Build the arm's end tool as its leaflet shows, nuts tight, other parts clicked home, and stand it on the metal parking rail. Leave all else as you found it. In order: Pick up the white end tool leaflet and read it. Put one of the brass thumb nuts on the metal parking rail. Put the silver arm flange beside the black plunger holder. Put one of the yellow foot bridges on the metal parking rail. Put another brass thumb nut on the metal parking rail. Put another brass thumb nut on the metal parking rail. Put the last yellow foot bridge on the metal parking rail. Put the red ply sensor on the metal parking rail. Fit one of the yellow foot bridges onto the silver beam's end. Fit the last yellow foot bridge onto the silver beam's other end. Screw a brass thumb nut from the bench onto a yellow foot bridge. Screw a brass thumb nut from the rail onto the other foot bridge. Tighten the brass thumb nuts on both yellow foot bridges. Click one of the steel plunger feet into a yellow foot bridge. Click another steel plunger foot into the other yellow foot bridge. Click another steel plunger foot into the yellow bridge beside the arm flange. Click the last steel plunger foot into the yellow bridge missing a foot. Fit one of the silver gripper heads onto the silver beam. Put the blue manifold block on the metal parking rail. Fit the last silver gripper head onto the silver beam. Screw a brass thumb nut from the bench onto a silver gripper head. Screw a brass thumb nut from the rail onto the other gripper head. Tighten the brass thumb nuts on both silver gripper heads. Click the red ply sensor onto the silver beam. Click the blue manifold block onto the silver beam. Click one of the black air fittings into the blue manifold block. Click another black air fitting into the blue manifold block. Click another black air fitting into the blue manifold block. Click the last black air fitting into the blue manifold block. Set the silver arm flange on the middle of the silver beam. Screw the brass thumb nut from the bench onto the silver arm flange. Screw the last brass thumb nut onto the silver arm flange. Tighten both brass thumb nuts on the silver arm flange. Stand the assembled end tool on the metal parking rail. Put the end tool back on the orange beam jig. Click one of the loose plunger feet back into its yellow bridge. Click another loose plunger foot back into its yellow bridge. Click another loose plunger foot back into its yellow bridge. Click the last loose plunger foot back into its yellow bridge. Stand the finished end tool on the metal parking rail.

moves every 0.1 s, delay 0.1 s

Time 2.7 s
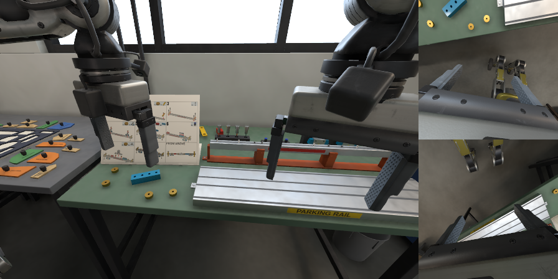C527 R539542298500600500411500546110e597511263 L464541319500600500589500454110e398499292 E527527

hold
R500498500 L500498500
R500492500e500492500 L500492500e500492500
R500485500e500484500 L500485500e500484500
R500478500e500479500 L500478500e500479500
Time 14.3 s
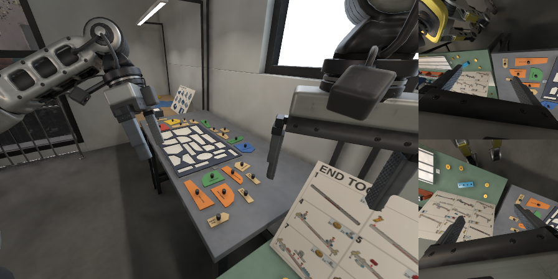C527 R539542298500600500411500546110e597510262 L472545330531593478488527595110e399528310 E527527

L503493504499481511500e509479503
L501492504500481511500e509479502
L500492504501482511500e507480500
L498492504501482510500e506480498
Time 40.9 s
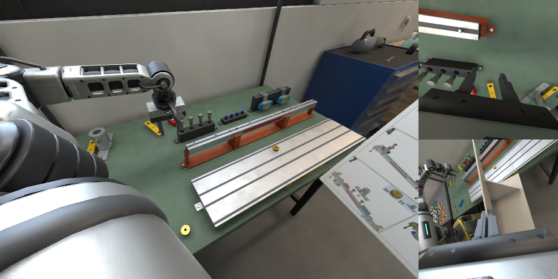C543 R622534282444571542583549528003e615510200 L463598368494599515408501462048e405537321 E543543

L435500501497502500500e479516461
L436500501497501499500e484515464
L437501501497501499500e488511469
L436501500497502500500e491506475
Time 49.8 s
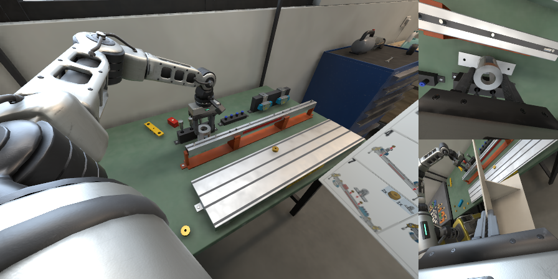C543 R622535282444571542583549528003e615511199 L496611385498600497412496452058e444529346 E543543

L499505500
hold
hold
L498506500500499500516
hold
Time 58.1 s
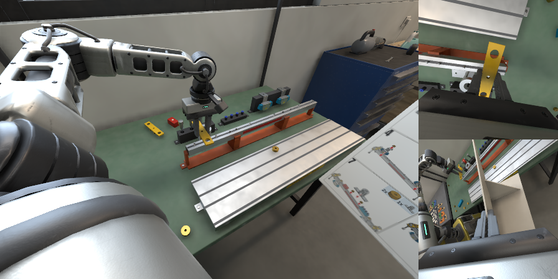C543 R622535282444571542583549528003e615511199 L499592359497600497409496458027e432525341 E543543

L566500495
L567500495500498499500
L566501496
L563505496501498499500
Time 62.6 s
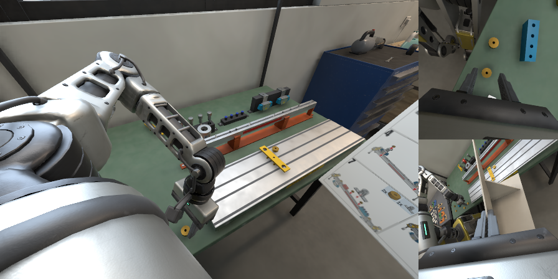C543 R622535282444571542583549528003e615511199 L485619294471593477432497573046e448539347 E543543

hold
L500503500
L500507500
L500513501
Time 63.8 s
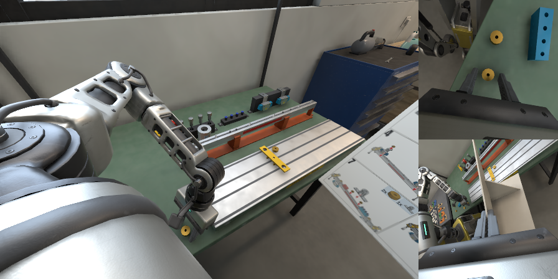C543 R622535282444571542583549528003e615511199 L485628295471593477432497573043e450544347 E543543

L499501502500500501472
hold
L499501501
L499501501501500500500
hold
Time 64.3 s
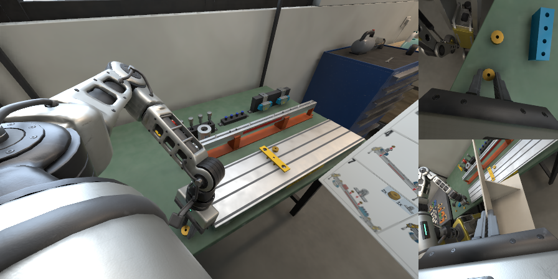C543 R622535282444571542583549528003e615511199 L485628295471593476432497573025e450544347 E543543

hold
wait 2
L500496501
L502490502
L509479506500502500500
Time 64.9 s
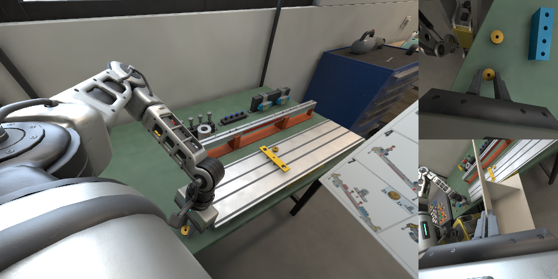C543 R622535282444571542583549528003e615511199 L485627295471593477432497573025e450543347 E543543

L518472511500503500500
L532475520500504500500e521483504
L544484527500505500500e533487504
L552492532500505501500e540491503
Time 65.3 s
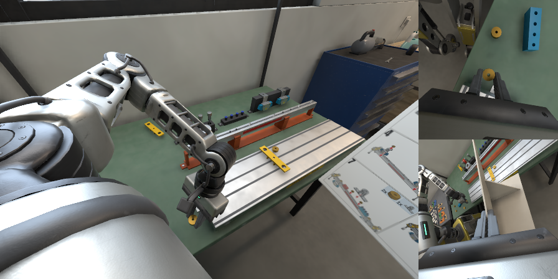C543 R622535282444571542583549528003e615511200 L493617300471593479434497575025e453538348 E543543

L555497534500505500500
L556500535500506499500
L556501534500506499500
L556500534500505500500
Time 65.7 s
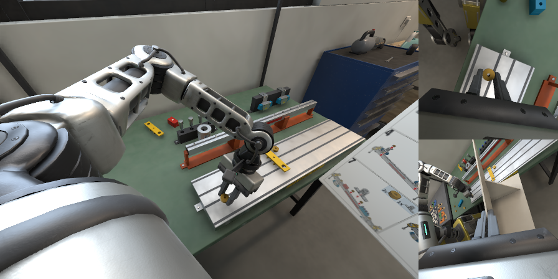C543 R622535282444571542583549528003e615511199 L516615314469593480441497581025e471536348 E543543

L556500535501505500500
L554501534501506499500
L553501533501506499500
L547504530501505500500
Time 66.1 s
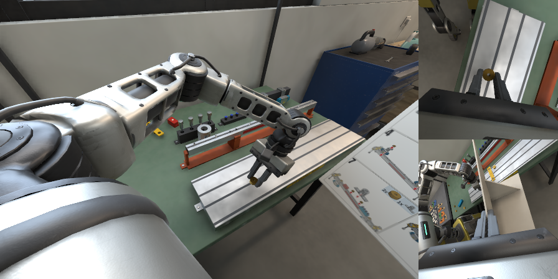C543 R622535282444571542583549528003e615511199 L540615329467593482447497585025e490538343 E543543

L539508525501504500500
L525512517
L512514509
L504513505501501499500
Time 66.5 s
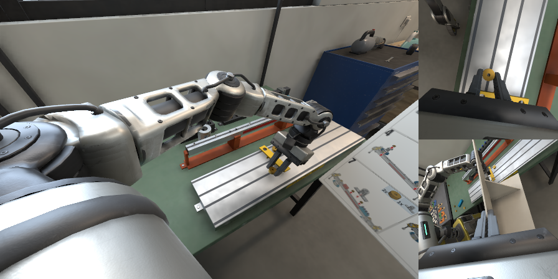C543 R622535282444571542583549528003e615511199 L556617339466593484452498588025e508544332 E543543

L501508502
L500504501
hold
hold
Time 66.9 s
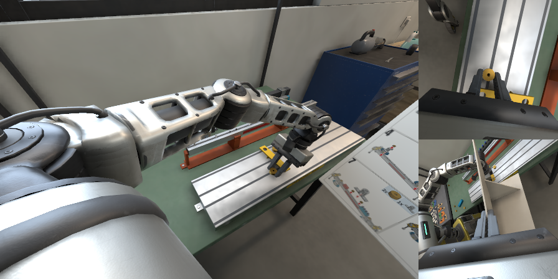C543 R622534282444571542583549528003e615511200 L558620340467593485453498588025e510546330 E543543

L499503500501500500515
L499503500501500500508
hold
hold
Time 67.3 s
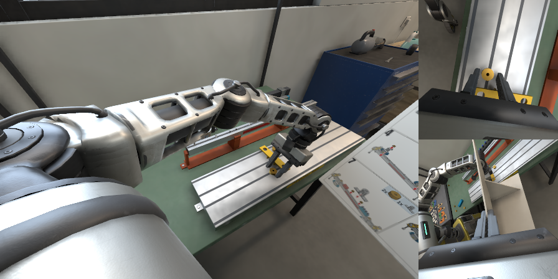C543 R622535282444571542583549528003e615511200 L558620340467593485453497588033e510546330 E543543

hold
L500500499
L499495499
L495488499
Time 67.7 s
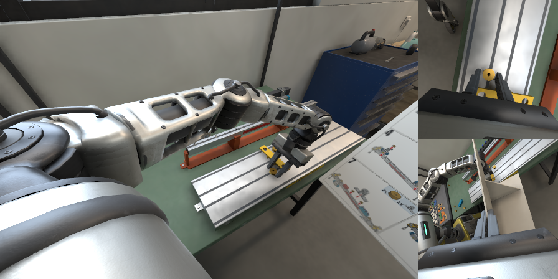C543 R622535282444571542583549528003e615511199 L558620340467593485453497588033e510546330 E543543

L489483498500500500513
L477485495501500499500
L463491491
L450497488501499498500e449482528
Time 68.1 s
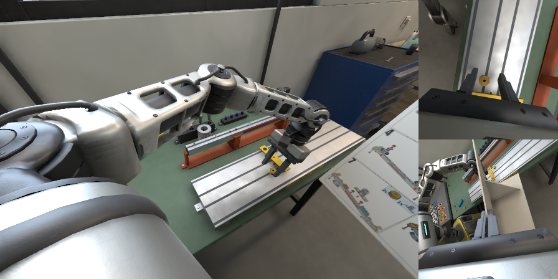C543 R622535282444571542583549528003e615511200 L551614338468594487453496588046e503541336 E543543

L442500486501499497500e443485525
L438501485501500497500
L438503485501500498500
L438502485501500498500
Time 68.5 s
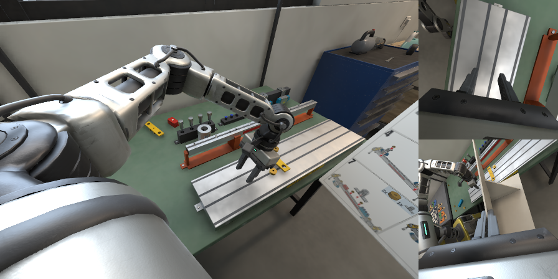C543 R622535282444571542583549528003e615511199 L526614332472595489453497588046e479535347 E543543

L438502484501500498500
L438502485501500498500
L438502486501500498500
L438502489501500498500
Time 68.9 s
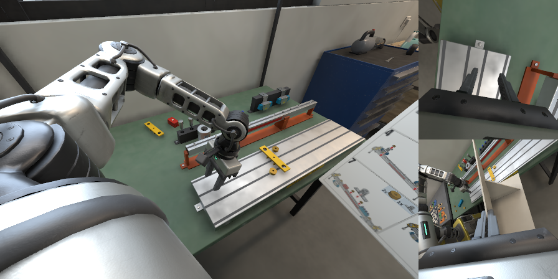C543 R622535282444571542583549528003e615511199 L500615326475596491453496588046e453533348 E543543

L438502493501500498500
L438503498501500497500
L437502503501500497500
L436502506501500498500
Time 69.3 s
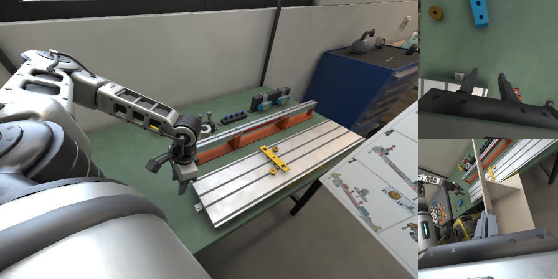C543 R622535282444571542583549528003e615511199 L474616324480598492453497588046e422535336 E543543

L436502506501500498500
L437502506502499498500
L437502507502499498500
L437502509502500498500
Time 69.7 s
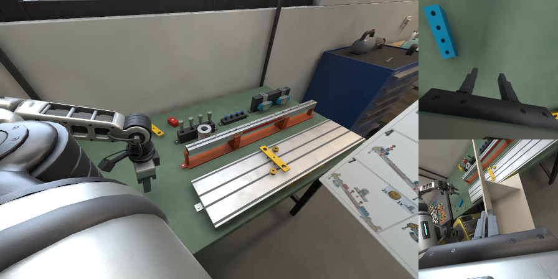C543 R622535282444571542583549528003e615511200 L447617326484599494452497588046e396535307 E543543

L437502512502500498500e486489446
L439502517502500498500e492493458
L441502522501500498500e496497473
L442502525501501498500e498499484
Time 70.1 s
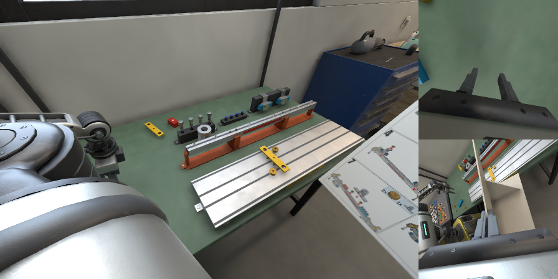C543 R622535282444571542583549528003e615511199 L420618332488599497452497588046e389532283 E543543

L443502527502501498500e499503493
L443502528502500497500e501503501
L443502528502500497500e500506508
L443502528502500498500e502510513
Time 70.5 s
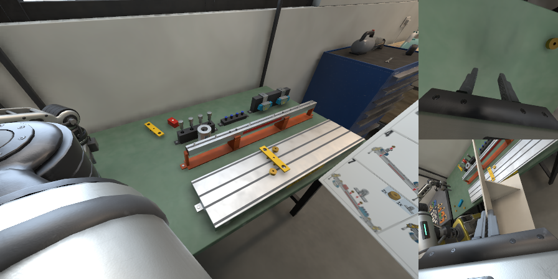C543 R622535282444571542583549528003e615510199 L395618344492600499452497588046e388532280 E543543

L444501528502500498500e503512518
L445502526502501498500e504515525
L448502526501501498500e508515529
L459502521501500499500
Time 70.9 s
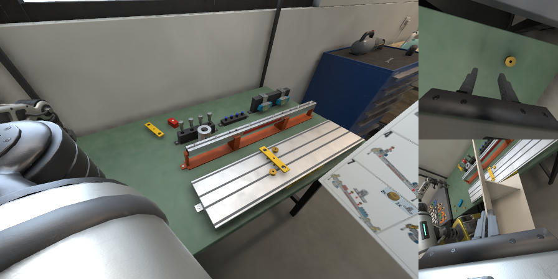C543 R622535282444571542583549528003e615511199 L371620355496600501452497588046e389537288 E543543

L472501515501500499500
L485501507
L495500503
L499500501
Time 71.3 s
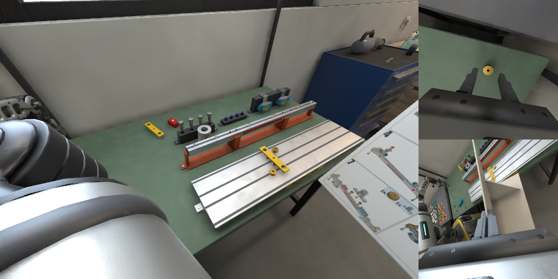C543 R622535282444571542583549528003e615511199 L361620360498600502452497588046e393542298 E543543

hold
hold
L500502500
L500506500
L501511501
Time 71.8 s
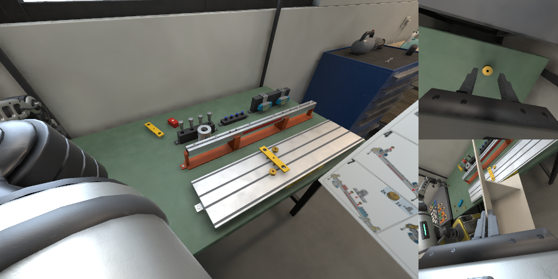C543 R622535282444571542583549528003e615511199 L361621360497600502452497588046e393542298 E543543

L501515501
L500516501
L500514501
L500509500
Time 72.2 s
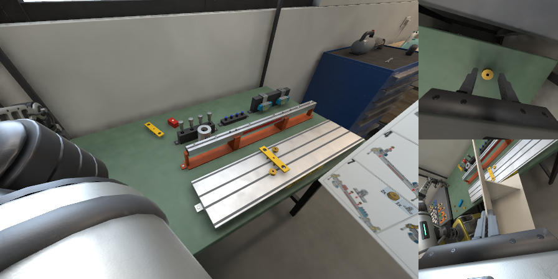C543 R622535282444571542583549528003e615511199 L361627361498600502452497588046e394545300 E543543

L500505500
hold
hold
L500501500500500500460
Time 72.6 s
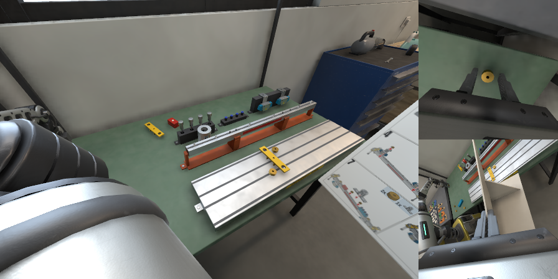C543 R622535282444571542583549528003e615511199 L361629361498600502452497588046e394546302 E543543

L500501500500500500460
L500500500500500500466
hold
hold
L499500500
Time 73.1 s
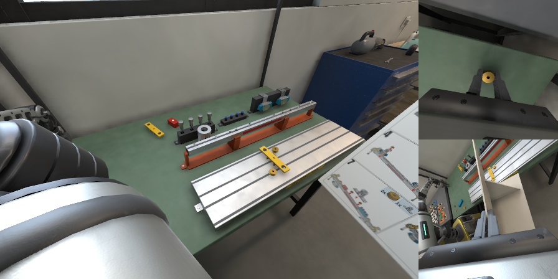C543 R622535282444571542583549528003e615511199 L361629361498600502452497588024e395546301 E543543

hold
hold
L501497500
L504493499
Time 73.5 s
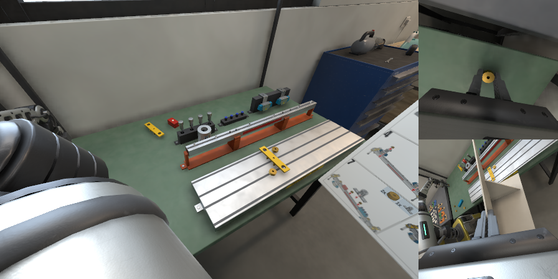C543 R622535282444571542583549528003e615511199 L361629361498600502452497588024e395546302 E543543

L515490495
L527489490e489489475
L541491485
L552495482
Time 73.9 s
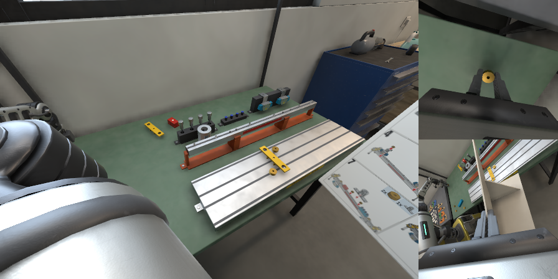C543 R622535282444571542583549528003e615510199 L369624358497600502452497588024e392541295 E543543

L558497480e494486475
L560498480e496489480
L560498480e498493488
L560498480e499494494
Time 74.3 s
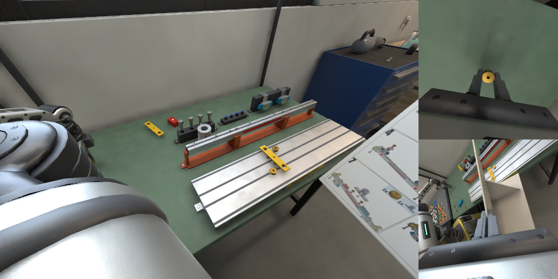C543 R622534282444571542583549528003e615511200 L394622350497600502452496588024e389536285 E543543

L560498480e499494498
L560498480e500497503
L560497482e502502511
L561497485e504504521
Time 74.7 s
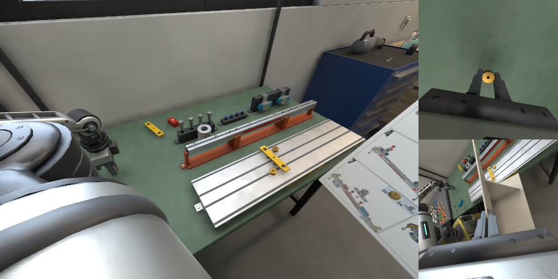C543 R622535282444571542583549528003e615511199 L419621341497600502452497588024e389533284 E543543

L562498488e507506531
L562498490e511506540
L561497491e517506547
L562497491e524504554
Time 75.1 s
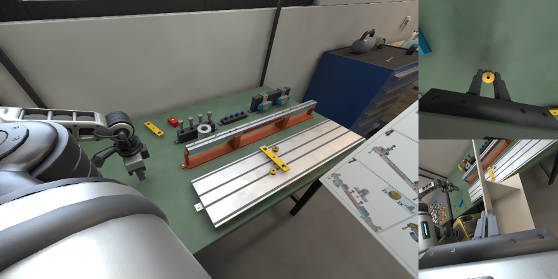C543 R622534282444571542583549528003e615511199 L446620336497600502452497588024e392535297 E543543

L561497491e533500559
L561497492
L562497493
L563497495
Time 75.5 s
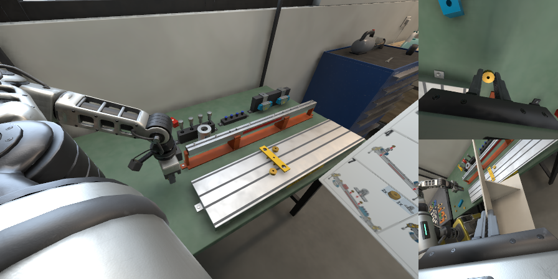C543 R622535282444571542583549528003e615511199 L472619333497600502452497588024e405536321 E543543

L563497498
L563497501
L562497502
L562497502
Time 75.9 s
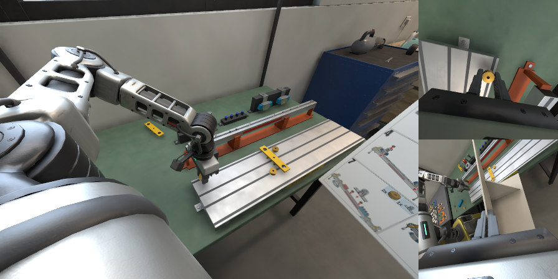C543 R622535282444571542583549528003e615511199 L496618332497600502452497588024e432535342 E543543

L563497503
L563497503
L562497503
L560498503
